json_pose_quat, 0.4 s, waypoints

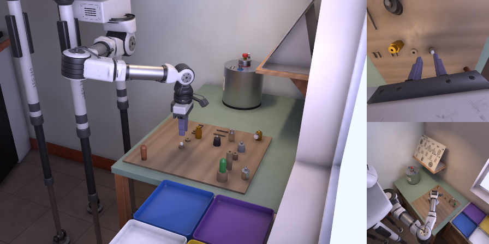R 589 -142 80, 0 0 -100, 13 -99 0, 29. Base. Camera 1095 -1257 741, -37 81 -46, 91 41 0
{"arm": {"position": [0.589, -0.142, 0.080], "rotation": [0.002, -0.998, -0.067, 0.000], "gripper": 0.029}, "base": [0.000, 0.000, 0.000]}

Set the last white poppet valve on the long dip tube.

{"arm": {"position": [0.587, -0.156, 0.070], "rotation": [0.000, -0.998, -0.067, 0.000]}}
